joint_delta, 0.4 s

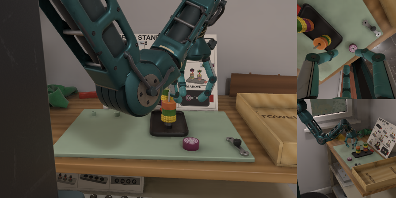R joints 42 27 106 34 -105 141, 449 -247 141, 0 0 -100, -97 -26 0, 51, tips 0 -34 152, 30 17 153, -29 17 152. Torso joints 714. Camera -232 -166 331, 96 3 -28, 3 -100 0

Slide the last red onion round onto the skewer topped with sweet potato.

R524422511458583507499t500500500i500500500m500500500
